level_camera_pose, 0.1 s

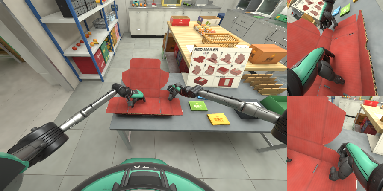R 177 551 461, -50 87 2, 4 0 100, 31, tips 16 16 108, 15 79 110, 6 43 74, -10 40 66, -22 39 59. L -33 562 394, 1 100 1, -87 1 -50, 61, tips 15 6 125, 15 -94 127, 6 -45 63, -10 -41 56, -22 -41 51. Base. Head 1 47. Camera 578, 0 77 64, 100 0 0
R544638365450587502504500600031t500500500i500500500m500500500r500500500l500500500 L492641348501600501413501450061t500500500i500500500m500500500r500500500l500500500 B500500500 E500500

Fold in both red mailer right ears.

R542636359450587502504500600029t500502500i500497498r500500499l500500499 L491646348500600500413500450045t501476503i501516502r500498499
